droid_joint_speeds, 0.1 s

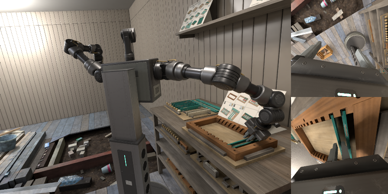R joints 93 126 -127 69 -60 45 -96, 15 -696 63, 43 37 -82, -62 -54 -57, 13. L joints 2 129 8 123 -73 37 130, 335 493 398, 0 0 -100, 0 -100 0, 110. Torso joints 814. Base. Camera -955 -550 560, 88 41 -24, 39 -91 -11

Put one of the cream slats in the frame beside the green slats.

[-0.42, 0.01, 0.33, 0.00, -0.10, 0.24, -0.06, 0.88, 0.00, 0.00, 0.00, 0.00, 0.00, 0.00, 0.00, 0.00, 0.000, 0.000, 0.000, 0.00]
